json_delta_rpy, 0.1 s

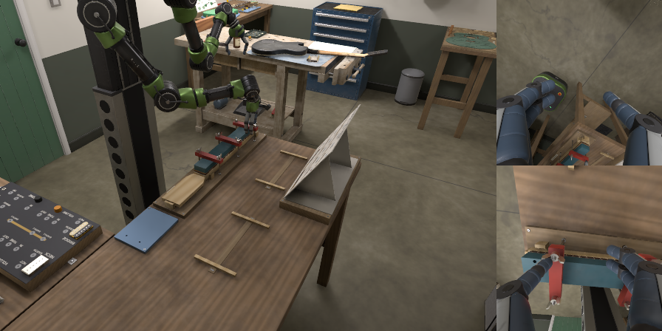R 442 224 982, -1 -1 -100, 22 -98 1, 80, tips 0 -49 145, 12 48 147, -12 48 146. L 78 701 1147, 0 0 -100, 87 50 0, 71, tips 0 45 145, 12 -43 146, -12 -44 146. Base. Camera 1129 -1088 1787, -39 72 -57, 88 48 2

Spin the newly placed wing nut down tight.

{"right": {"grip": 0.63}}
